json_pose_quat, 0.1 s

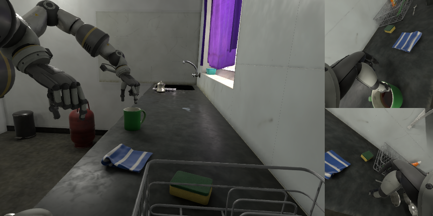R 572 15 1021, 5 4 -100, 98 -17 5, 33, tips 12 8 105, 13 71 105, 6 36 62, -8 34 55, -18 33 50. L 606 430 971, -3 -6 -100, -85 53 -1, 43, tips 13 -1 105, 13 -78 106, 6 -36 63, -8 -34 56, -18 -33 50. Camera 799 -380 1141, -6 97 -24, 100 7 2
{"right": {"position": [0.572, 0.015, 1.021], "rotation": [0.001, 0.764, 0.644, 0.034], "gripper": 0.033, "thumb": [0.012, 0.008, 0.105], "index": [0.013, 0.071, 0.105], "middle": [0.006, 0.036, 0.062], "ring": [-0.008, 0.034, 0.055], "little": [-0.018, 0.033, 0.050]}, "left": {"position": [0.606, 0.430, 0.971], "rotation": [0.026, 0.487, -0.873, 0.019], "gripper": 0.043, "thumb": [0.013, -0.001, 0.105], "index": [0.013, -0.078, 0.106], "middle": [0.006, -0.036, 0.063], "ring": [-0.008, -0.034, 0.056], "little": [-0.018, -0.033, 0.050]}}

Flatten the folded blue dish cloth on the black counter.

{"right": {"position": [0.570, -0.014, 1.031], "rotation": [-0.001, 0.767, 0.641, 0.004], "gripper": 0.034, "middle": [0.006, 0.036, 0.063], "little": [-0.017, 0.033, 0.049]}, "left": {"position": [0.609, 0.471, 0.973], "rotation": [0.010, 0.468, -0.884, 0.003], "gripper": 0.048, "thumb": [0.013, 0.002, 0.105], "index": [0.013, -0.081, 0.106], "little": [-0.017, -0.033, 0.050]}}
